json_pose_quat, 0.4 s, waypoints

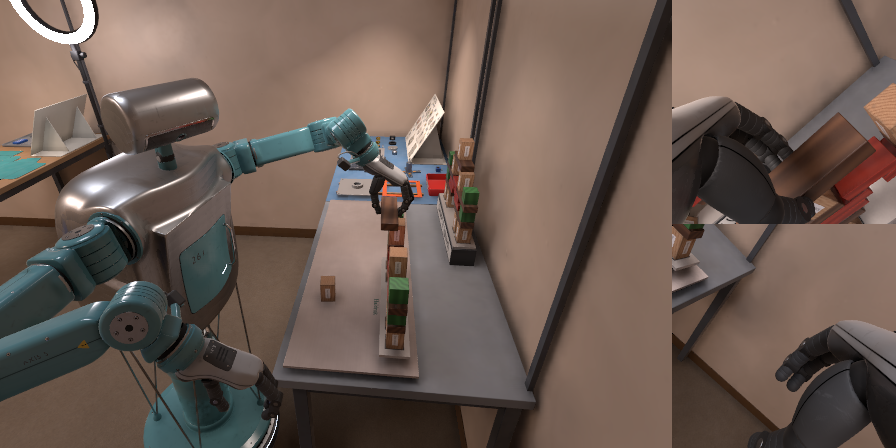R 454 -371 202, 1 0 -100, 98 20 1, 53, tips 15 13 124, 21 81 125, 4 81 125. L 584 153 278, -1 0 -100, -98 -17 1, 35, tips 15 -23 124, 21 -72 125, 5 -73 125. Base. Camera 699 -674 729, -25 82 -51, 96 28 -3
{"right": {"position": [0.454, -0.371, 0.202], "rotation": [0.002, 0.631, 0.776, 0.002], "gripper": 0.053, "thumb": [0.015, 0.013, 0.124], "index": [0.021, 0.081, 0.125], "middle": [0.004, 0.081, 0.125]}, "left": {"position": [0.584, 0.153, 0.278], "rotation": [0.003, 0.766, -0.643, -0.004], "gripper": 0.035, "thumb": [0.015, -0.023, 0.124], "index": [0.021, -0.072, 0.125], "middle": [0.005, -0.073, 0.125]}, "base": [0.000, 0.000, 0.000]}

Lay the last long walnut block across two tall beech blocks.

{"right": {"position": [0.454, -0.370, 0.203], "rotation": [0.002, 0.630, 0.776, 0.003], "index": [0.021, 0.080, 0.125], "middle": [0.005, 0.080, 0.125]}, "left": {"position": [0.615, 0.113, 0.274], "rotation": [0.000, 0.761, -0.648, 0.000], "gripper": 0.020, "thumb": [0.016, -0.036, 0.121], "index": [0.020, -0.062, 0.123], "middle": [0.005, -0.068, 0.124]}}
